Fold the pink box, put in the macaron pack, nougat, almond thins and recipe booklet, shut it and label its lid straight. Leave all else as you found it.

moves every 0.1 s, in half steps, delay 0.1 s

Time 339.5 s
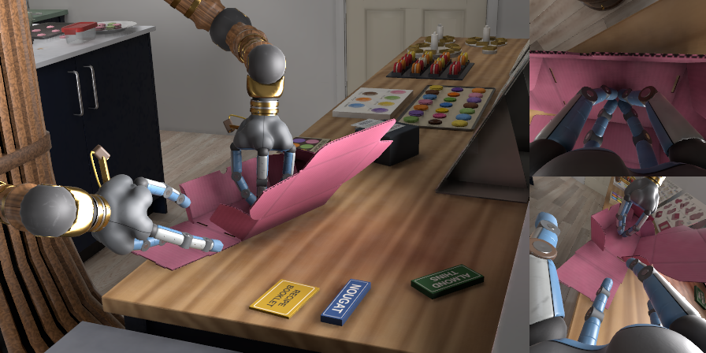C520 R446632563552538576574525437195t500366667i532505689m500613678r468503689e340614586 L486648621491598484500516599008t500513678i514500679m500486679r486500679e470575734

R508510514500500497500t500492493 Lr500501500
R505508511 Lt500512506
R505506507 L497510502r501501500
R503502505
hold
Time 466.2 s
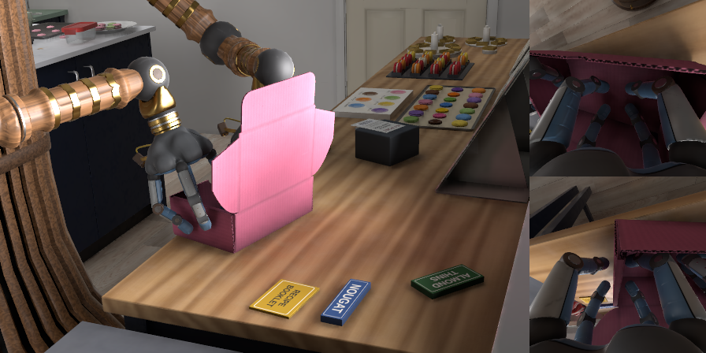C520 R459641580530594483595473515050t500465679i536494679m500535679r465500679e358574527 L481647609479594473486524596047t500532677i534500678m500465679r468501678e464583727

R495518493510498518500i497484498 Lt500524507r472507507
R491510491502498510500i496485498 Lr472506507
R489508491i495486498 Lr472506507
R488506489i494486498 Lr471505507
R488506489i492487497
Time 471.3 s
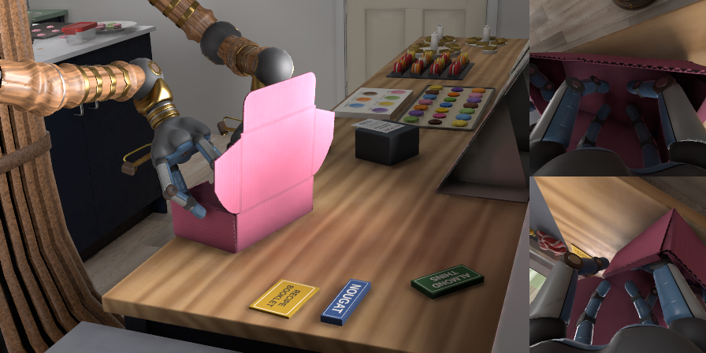C520 R465632578546576455571499571050t500465679i533499679m500534679r465500679e380555523 L482646610480594473486524596051t500536679i534500678m500465679r462499680e464583727

R498510497 Lt500506503r484504505
R498510497 Lr484505505
R496510498500500500500 Lr485505505
R496510498e500498500
R496510498501502502500 Lr486506505
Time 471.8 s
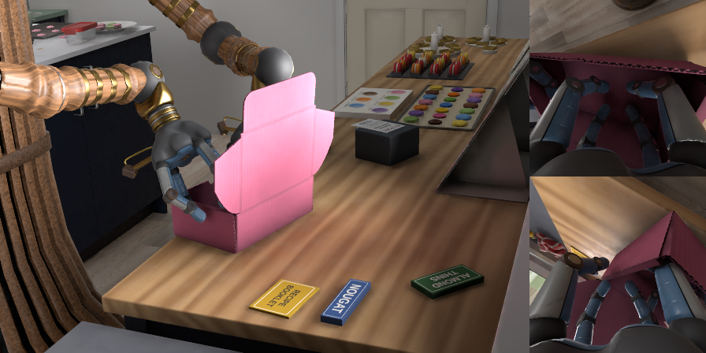C520 R465634578546577455571498570050t500465679i536500679m500534679r465500679e380556524 L482646610480594473486524596050t500535679i534500678m500465679r462499680e464583727

R496512498 Lt500506502r487506505
R494512499i504496502
R494514499 Lr488507504
R494516499499502498500i505496501 Lt500505502
R495518496r502500500 Lr488507504
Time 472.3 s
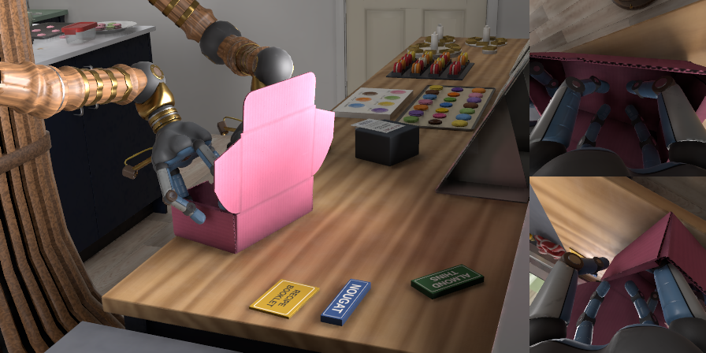C520 R464635578545578456572498569050t500465679i534500679m500534679r464500679e379556524 L482646610480594473486524596050t500535679i534500678m500465679r463499680e463583727

R495520496r502499500 Lr489507504
R495522496498500501500 Lr489508504
Rr503498500 Lr490508503
R495522496
Ri507495501r504497501 Lr491509503
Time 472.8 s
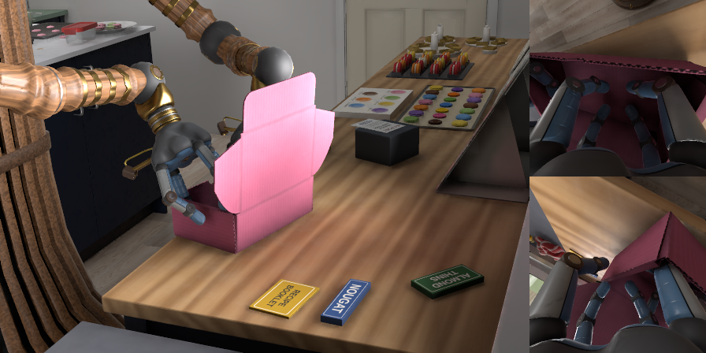C520 R464635578545578456573497569050t500465679i534500679m500534679r463501678e379556524 L482646610480594473486524596050t500535679i534500678m500465679r463499680e463583727

Lt500504501
R496520498 L497516502r492509502
R499506498494498502500r504497501 L494498499
R502490499491498501500r504497501 L491476494r492510503
R499480498499504491500r503497501 L492460496t500501500r494507502
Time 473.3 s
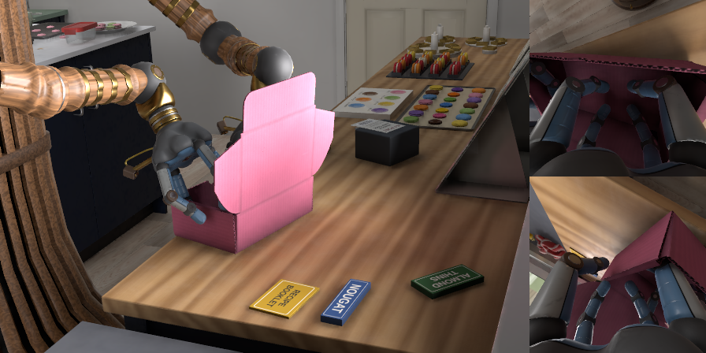C520 R465635578545577455572499569050t500465679i537499679m500534679r466500679e379556524 L481645609479594473486524596053t500538680i534500678m500465679r460504681e464583727

R493478500509512481500r501500500 L493452500t500497499r503498499
R484484501516520477500i497503500r498501500 L491442501r508493497
R481492501518524477500i495504499r498502499e456530499 L492430499r508493497e524476496
R483498500518524480500i495504499 L495432503503498500500
R487504502519522482500 L497438510504496499500t500499500r503498499
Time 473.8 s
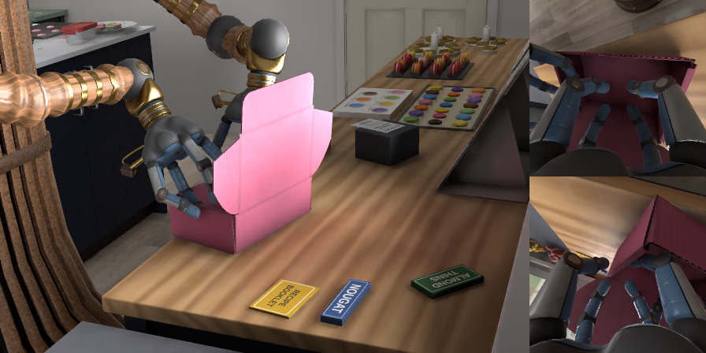C520 R462630577551574456580478556050t500465679i537499679m500534679r466499679e371560523 L480629609479594473485524596051t500536679i534500678m500465679r463501679e467579727

R488506504521522488500 L498442526506494498500
R489506505524524496500 L502444545508494497500e518476522
R490508507526524502500 L510448566509494496500
R493512507527522508500 L514456583509492496500
R496514505526518513500 L514464590509492496500e504484558
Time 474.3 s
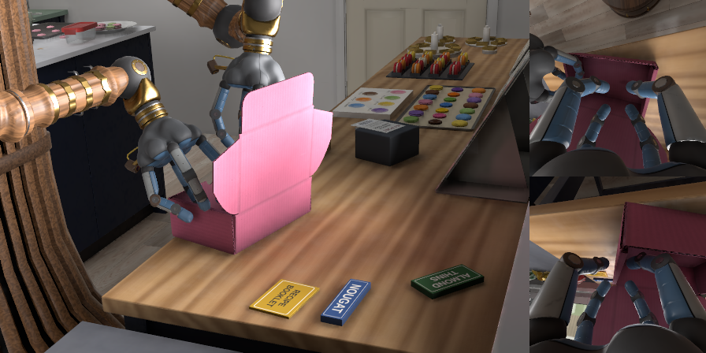C520 R459633578545581463589464529050t500465679i535500679m500534679r466500679e360570526 L481614620484596478480518596050t500535679i534500678m500465679r465500679e471573733

R498510504525512519500 L514472590511494495500e518458568
R500508503523508523500 L514484586511494495500e515458567
R501508502523506526500 L515494580510494498500e510462564
R503508500523502526500 L515498577509494499500e511456565
R503506498520500525500 L514498576506496498500
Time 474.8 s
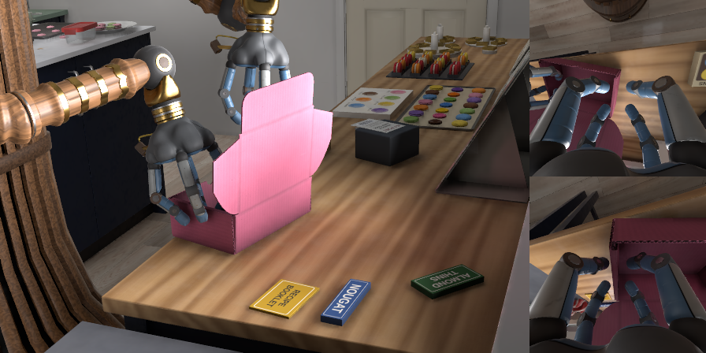C520 R459636580524595480597478513050t500465679i535500679m500534679r466500679e360574529 L485609644490598485474512596050t500535679i534500678m500465679r465500679e473566752

R502504499518500522500 L517500573506496498500e489484554
R500504500515500519500 L520502571507496500500
R500502500510500510500 L525500570506496498500
L526500572506496498500
L527502574506496498500e483484546
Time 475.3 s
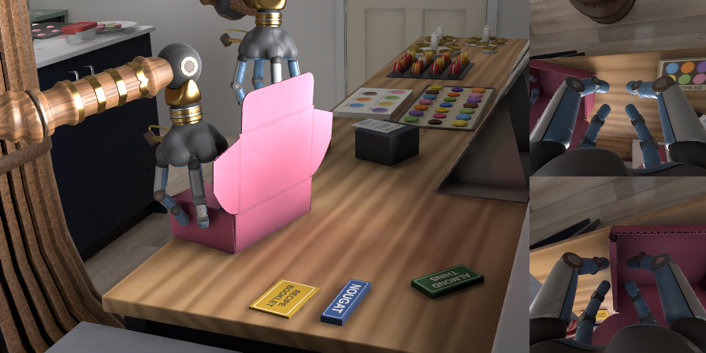C520 R459638580508599493599493511050t500465679i535500679m500534679r466500679e365574530 L492609664493599490470508595050t500535679i534500678m500465679r465500679e470561768

L530504574506496498500e492464552
L532502578507496495500e496446557
R499500498 L532500578507494495500
L534500576506494498500e482476544
L536506572506496498500
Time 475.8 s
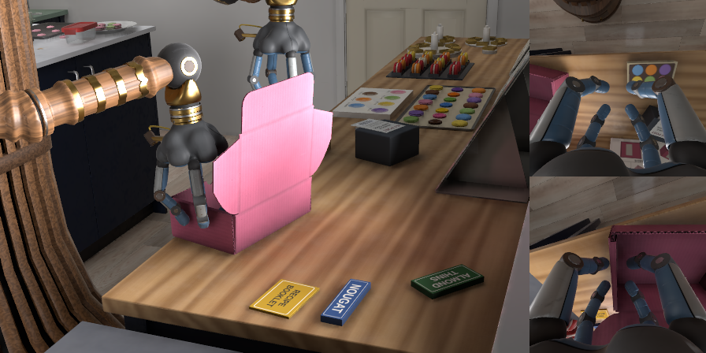C520 R459638580508599493599492511050t500465679i535500679m500534679r466500679e364574530 L501610686496600495466504594050t500535679i534500678m500465679r465500679e465552784

L537506570505496497500
L533506565505496497500
L527504552
L520504539503498498500e496486512
L510502522
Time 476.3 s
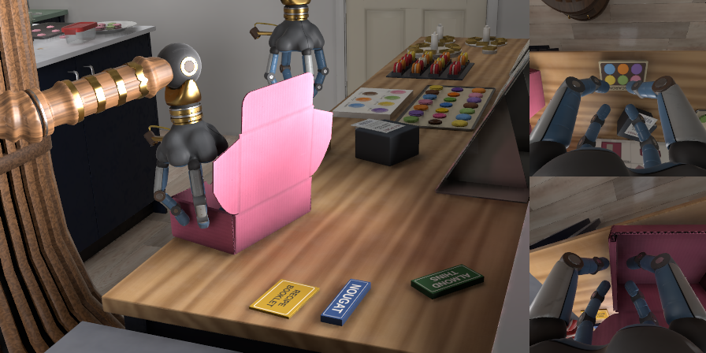C520 R459638580508599493599492511050t500465679i535500679m500534679r466500679e364574530 L511612703498600498463501593050t500535679i534500678m500465679r465500679e459549794

L502498506
hold
hold
hold
hold
hold
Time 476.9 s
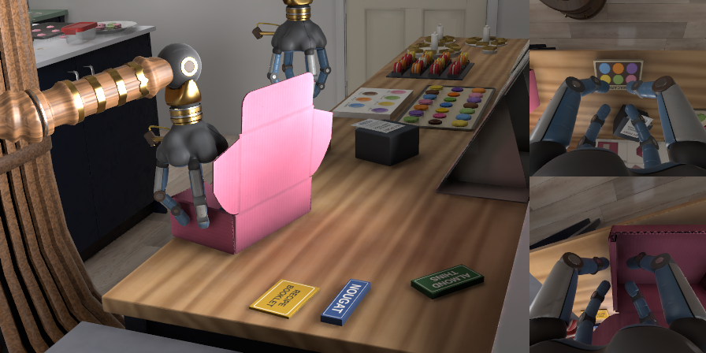C520 R459638580508599493599492511050t500465679i535500679m500534679r466500679e364574530 L512612705498600499463500593050t500535679i534500678m500465679r465500679e459548795

R496500498 L496498498
hold
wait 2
R496500498t500505500i495500500m500495500r504500500 L499504498t500505500i506500500m500495500r495500500
R495502496 L499512498t500511500i511500500m500489500r489500500
R495502496t500505500i495500500m500495500r504500500 L496520498t500516500i516500500m500484500r484500500
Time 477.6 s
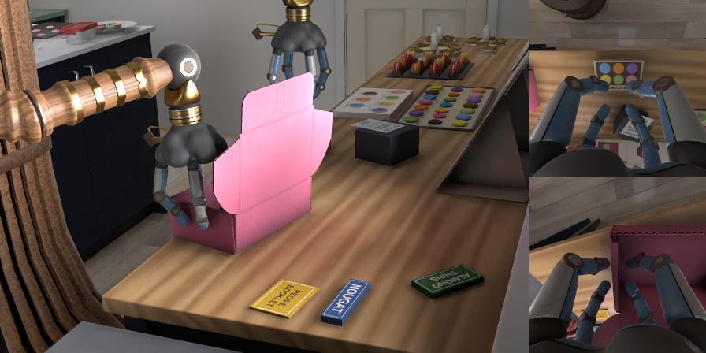C520 R459638579508599493599492511045t500467679i533500679m500532679r467500679e364574530 L512613705498600499463500593055t500537679i537500678m500463679r463500679e459548795

Rt500505500i495500500m500494500r505500500 L496524501t500517500i518500500m500482500r482500500
Rt500505500i495500500m500495500r505500500 L498526501t500517500i519500500m500481500r482500500
Rt500505500i495500500m500494500r505500500 L500526500t500517500i519500500m500481500r481500500
R497500500t500505500i494500500m500494500r505500500 L499524498502500499500t500518500i519500500m500481500r481500500
Rt500505500i494500500m500494500r505500500 L498524497t500518500i519500500m500481500r481500500
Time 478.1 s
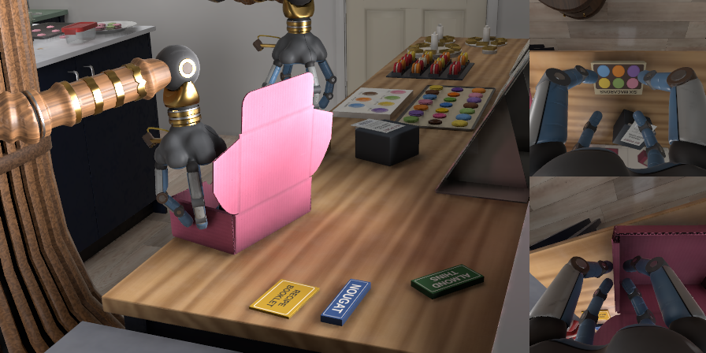C520 R458638579508599493599492511030t500475679i526500679m500525679r474500679e363574530 L512620705498600499463500593108t500564679i563500679m500437679r437500679e458551794

Rt500506500i494500500m500494500r505500500 L498526497t500518500i518500500m500481500r481500500
Rt500506500i494500500m500494500r505500500 L497528500t500517500i518500500m500482500r482500500
Rt500504500i494500500m500494500r505500500 L497526500t500517500i518500500m500482500r482500500
Rt500500499i494500499m500498499r505500500 L497524500
Ri499500499r506500500 L499526498
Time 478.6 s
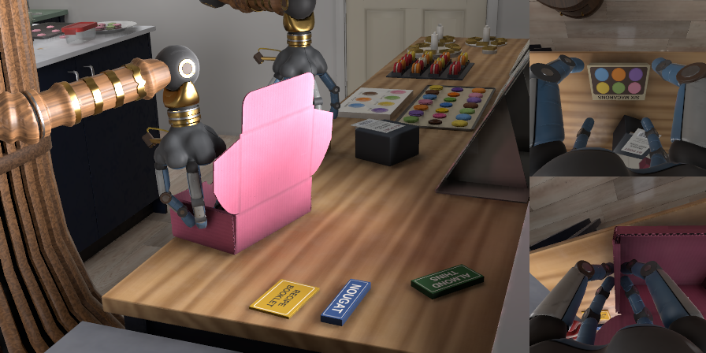C520 R458638579508599493599492511018t500481680i519500680m500519681r480500679e363574530 L512628704498600500463500593164t500592679i592500679m500408679r408500679e457555793

Rt500507497i493500496m500490495r507500496 L499528498
Rt500513495i486500493m500484492r512501493 L497528500e501506494
Rt500516493i480499489m499479489r517501489 L496526501
Rt500513493r515502490 L498524501
Rr514502491 L498526501
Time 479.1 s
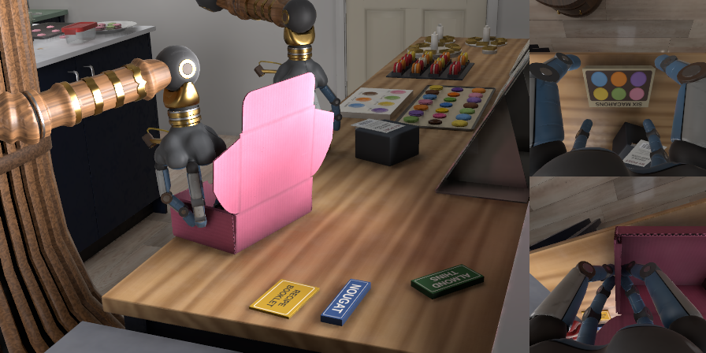C520 R458639579508599493599493511012t500484679i516502679m502516679r485499678e363574530 L512636704499600500463500593171t500595679i595500679m500405679r405500679e456558792

Ri483497490m497481489 L498528501500500497500
Rr513503492 L497530502
L496528501
L497524500
Ri483495490r513504493 L499518498
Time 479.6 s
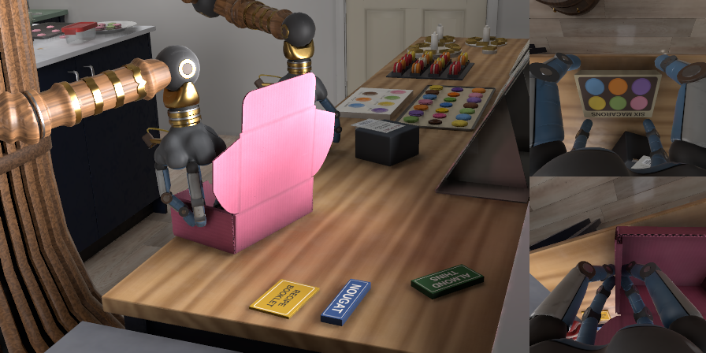C520 R458639579508599493599493511012t500484679i516502679m502516679r485498677e363574530 L512645705499600500463500593171t500595679i595500679m500405679r405500679e454561791

L499510498
L499504498
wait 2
Ri483494489m496482489r513505492
R498498501 Lt500496500i497500500m500502500r501500500
R506498501 Lt500494500i495500500m500504500r504500500
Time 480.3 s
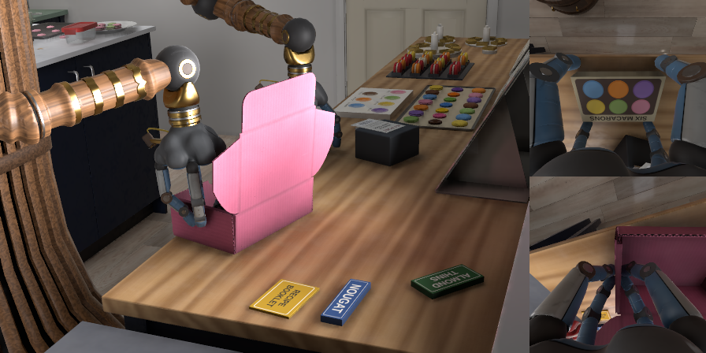C520 R458639579508599493599492511012t500484679i516502678m502516679r485499677e363574530 L512647705500600500463500593171t500595679i595500679m500405679r405500679e453563790

R514498502500498500500 Lm500504500
R521498505500494500500 Li495500500m500504500r504500500
R529498507500492500500t501512494i483493490m495482490r513506493 Li495500500m500504500r504500500
R535500508500492500500 Lt500499500i495500500m500504500r504500500
R535500508500490500500 Lt500498500i495500500m500505500r504500500
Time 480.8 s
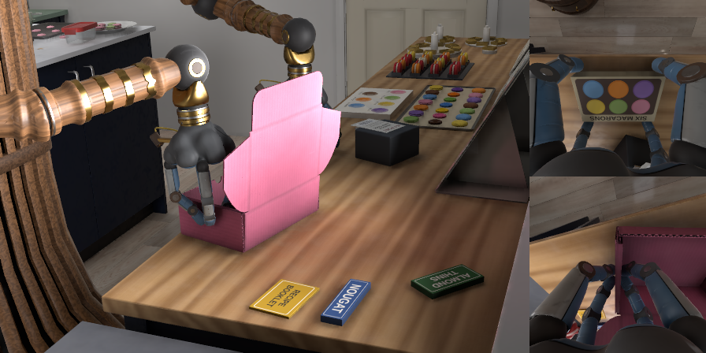C520 R463638580508599493599493515012t500484679i516501678m501515679r485498677e368573531 L512647705500600500463500593160t500590679i589500679m500410679r409500679e453563790

R535498505499490498500t501512493i483492490r513507492 Lt500497500i495500500m500505500r504500500
R537498504499492498500 Lt500497500i495500500m500505500r504500500
R539498507502492499500e539484507 Lt500497500i495500500m500505500r504500500
R540498509500490497500 Lt500497500i495500500m500505500r504500500
R538498505499490498500 Lt500497500i499500500m501500500r504500500
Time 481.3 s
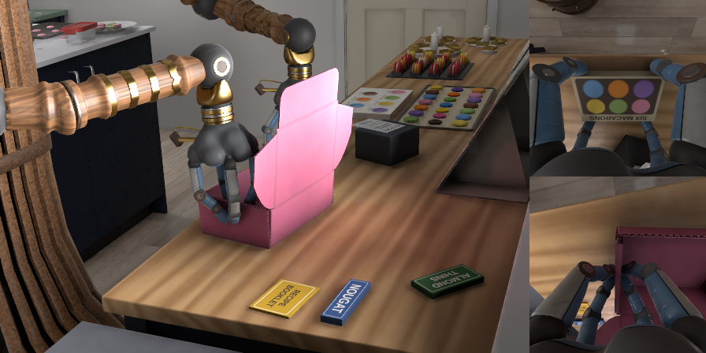C520 R474639582508599494597493523011t500484679i516501678m501515679r485499677e379570533 L512647705500600500463500593151t500586679i582500679m500416679r415500679e453563790

R535498505500492500500t501512493i483491490r513509492 Lt500496500m501499500r504500500
R535498508502490499500 Lt500496500r499500500
R535498508500490497500 Lt500501500i499499500m500501500r500501500
R532498504499492498500t501512493i483490490m494482490 Lt500496500i491499500m500509500r508501500
R531500503499492498500t501512493 Lt500491500i483499500m500517500r517501500
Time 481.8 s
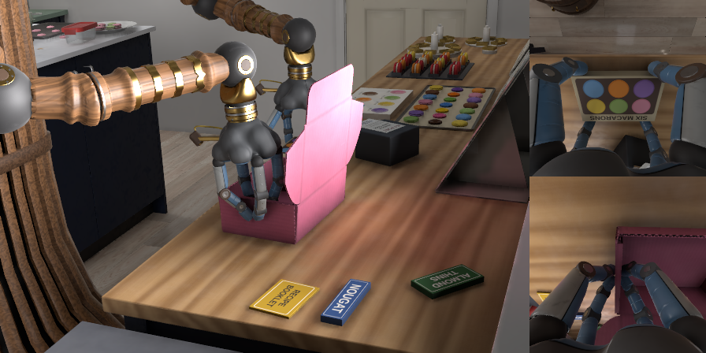C520 R485639584509599495594493532011t500484679i516501678m501515679r485499677e388567536 L512647705500600500463500593147t500583679i582501679m500416679r417500679e453563790

R526500502499494498500t501512493 Lt500486500i479499500m501521500r521500500
R518498502502496499500t501512493i483490490r512510493
R508498501t501512493 Li482498499m503517499r516502499
Rt501512493m493482490 Lm504516499r515504499
Rt502512493 Li483497499
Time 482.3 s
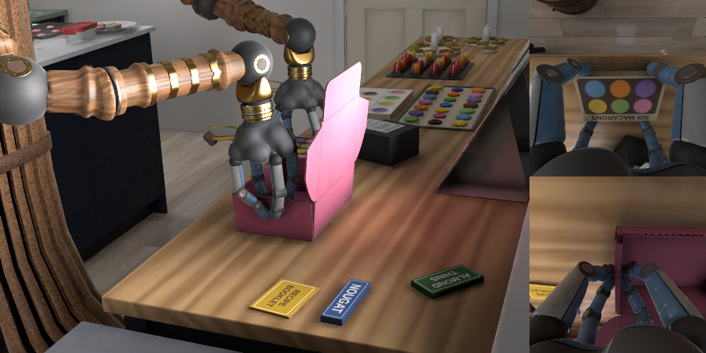C520 R492639585509599495593493537011t500484679i516501678m502515679r485499677e393565538 L512647705500600500463500593140t500580679i577502679m498421679r422498679e453563790

Rt502512493 Li483496499r515505499
Rt501509495i487492493m496487493r510508495 L497496500
Rt500503499i495497498m498495498r503503499 L497484500
Rt500499500i501500500m500501500r499500500 L496468498m505516500r515506499
Rt500499500i501500500m500501500r499500500 L497452495
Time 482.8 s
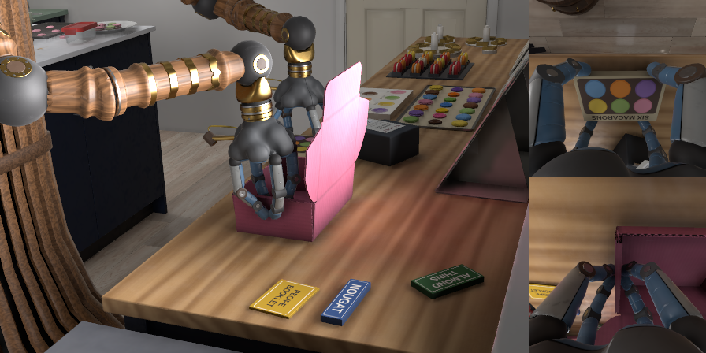C520 R492639585510599495593493537013t500483679i516502679m502516679r484498678e393565538 L512645705500600500463500593139t500580679i577502679m498421679r422498679e453562790

R497498500t500498499i502499499m499502499r498501499 L498442494e518474502
R497488500t500498499i502499499m499502499r497501499 L496440491i483495499m506516499r515507499
R494474499t500494500i506499500m498508500r493501500e507484493 L495444489
R490460497t500488500i513498500m498514500r485502501 L495454486
R489454498t500484500i517498500m498518500r482502501 L496464481i483494499m507515499r515508499
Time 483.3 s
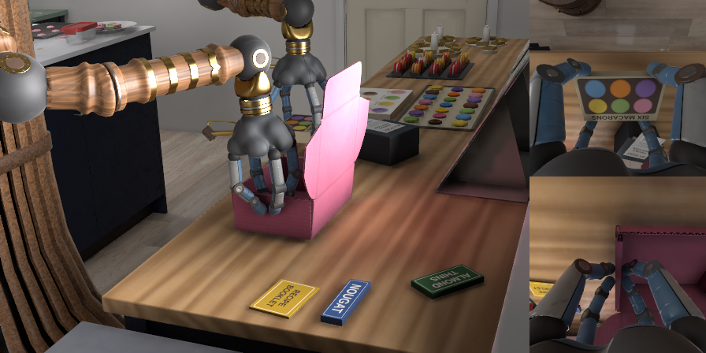C520 R491635585510599495593493537023t500478679i521501678m501521679r479498677e393563537 L512630703500600500463500593139t500580679i577502679m498422679r422499679e456557792

R489454498t500483500i518499500m499518500r481501501 L494472470
R489456498t500483500i518500501m499517500r482500501 L497476461
R488460496500500503500t500483500i518500501m500517500r482500501 L496478452
R486466490t500483500i518500500m500518500r481500500 L493482441m508515500r515509499
R482470481502500503500t500483500i519500500m500519500r481500500 L493484434e539496451
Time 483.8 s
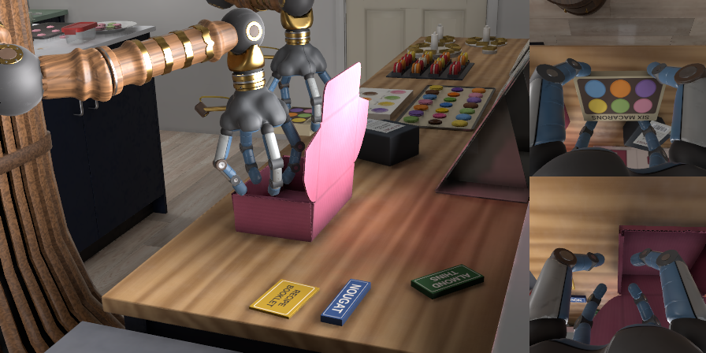C520 R489623584509599495593493537076t500451679i548500679m500547679r452500679e393560534 L511624692500600500463500593139t500580679i577502679m498422679r422499679e462555786

R478474472505500507500t500486500i515500500m500515500r486500500 L492484432
R475476461503500508500t500492500i509500500e486482480 L491484431i483493499m509515499r515510499
R475478454502500506500 L491486431
R477480450503500505500 L493492434
R478484447505500507500 L495496437i483492499r514511499
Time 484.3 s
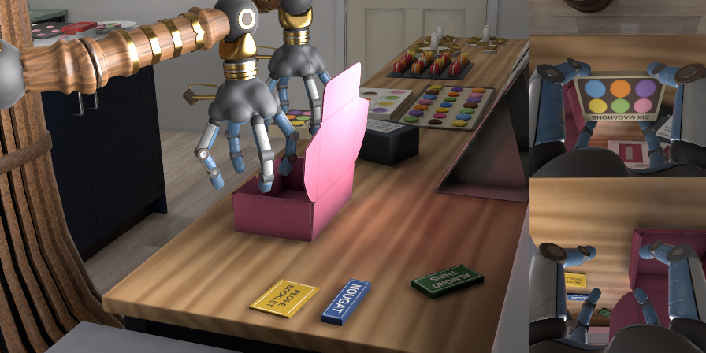C520 R483617574504600498593497537109t500436679i564500679m500564679r436500679e388556529 L509620673499600500463500593139t500580679i577502679m498422679r422499679e472555772

R481486448 L496498439
R482488447501500504500e485484481 L495498440e524498447
R484492450501500504500 L493496441
R490494454 L494494443
R490496454 L493496441
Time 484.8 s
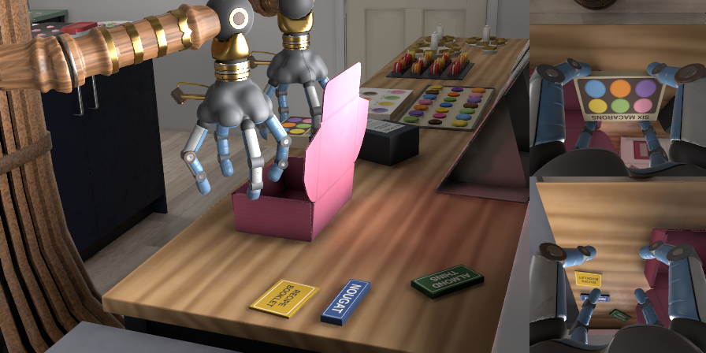C520 R478614560500600500593500537109t500436679i565500679m500564679r435500679e381553523 L509620656499600500463499593139t500580679i577502679m498422679r422499679e478555757

R488498455 L493498441m510515499
R490498454 L493498444e515492445
R491496452 L494496446
R491496455 L494498446
R492496457e492488489 L493500444i482491499m511515499
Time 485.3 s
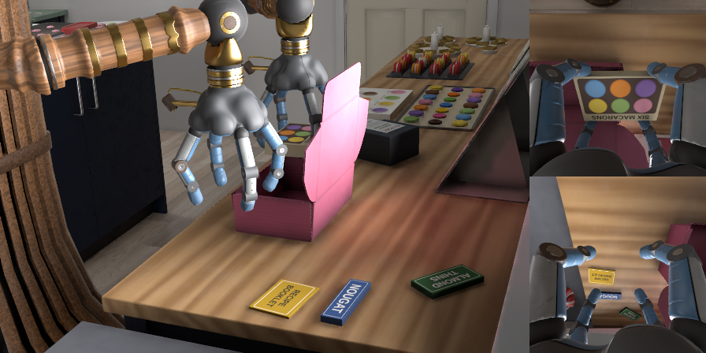C520 R476613546500600500593500537109t500436679i565500679m500564679r435500679e376551520 L507620640499600500463499593139t500580679i577502679m498422679r422499679e482554742

R495496455 L490500444
R498496455 L485500444
R498496465 L485502444e505494445
R497496475 L487506446
R499496488 L487506450
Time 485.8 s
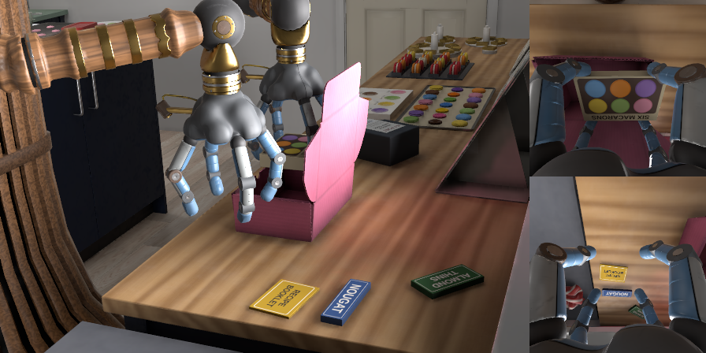C520 R475613535500600500593500537109t500436679i565500679m500564679r435500679e372549517 L504621624499600500463499593139t500580679i577502679m498422679r422499679e484553727

L488506455
L492504464
L496502476
L498500490i482490499m512515499
hold
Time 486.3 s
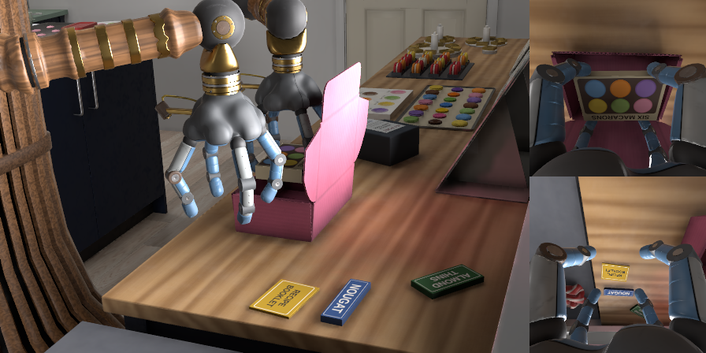C520 R475613534500600500593500537109t500436679i565500679m500564679r435500679e372549517 L503623613499600500463499593139t500580679i577502679m498422679r422499679e484553716

hold
hold
Li483489499m511515499
hold
R499498506 L499498506
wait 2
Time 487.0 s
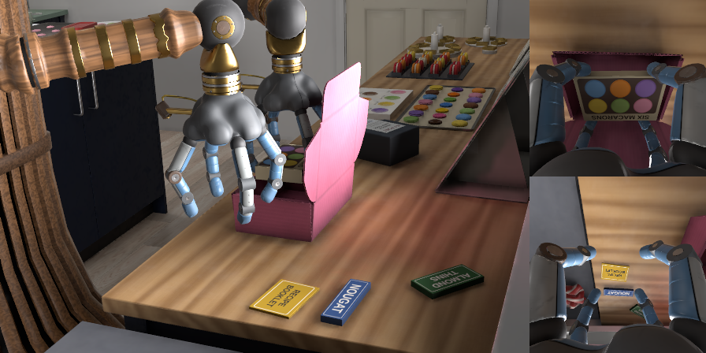C520 R476613534500600500593500537109t500436679i565500679m500564679r435500679e372549517 L503623613500600500463500593139t500580679i577502679m498422679r422499679e484554716

R500496503
hold
L498500501
L501508502
L501518502500502500500e500500493
L501526502
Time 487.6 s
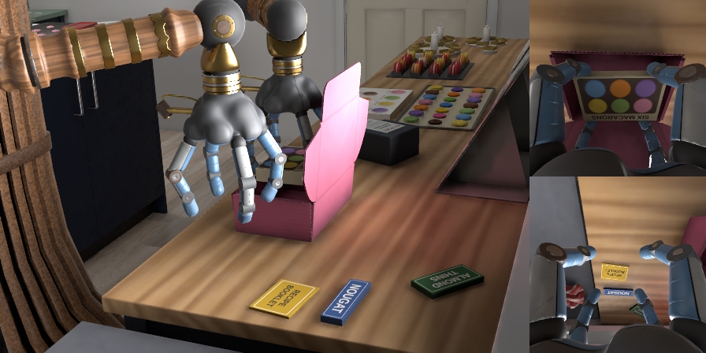C520 R476613534500600500593500537109t500436679i565500679m500564679r435500679e372549517 L503625613500600500463500593139t500580679i577502679m498422679r422499679e484554716

L501532502
L500536503499502498500
L498538501
L501538502
L500536500
